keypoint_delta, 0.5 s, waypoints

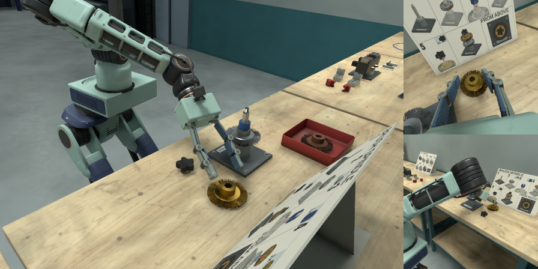R 76 420 564, 45 59 -68, -83 0 -55, 64. Base. Camera 497, 3 51 86, 100 -6 0

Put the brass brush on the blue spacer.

R509534485467501479534502523
